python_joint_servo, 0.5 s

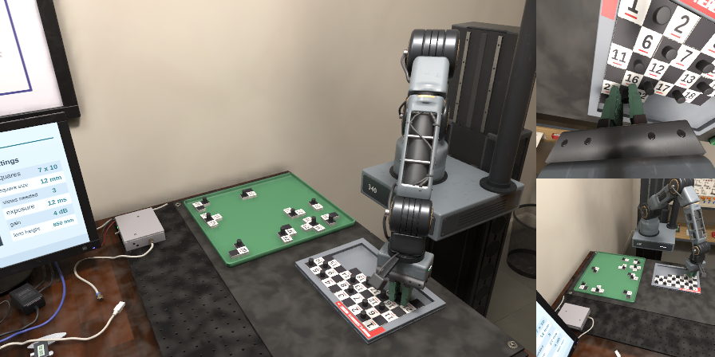R joints -43 41 104 0 35 14, 397 309 812, 0 0 -100, 48 -87 0, 13. Torso joints 475. Base. Camera 936 817 1441, -39 -80 -45, -89 46 -4
arm.servo_j([-0.743, 0.711, 1.810, -0.002, 0.618, 0.238])
arm.gripper.move(0.013)
torso.move(0.475)
base.move(0.000, 0.000, 0.000)

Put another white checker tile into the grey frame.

arm.servo_j([-0.743, 0.683, 1.814, -0.002, 0.642, 0.239])
arm.gripper.move(0.019)
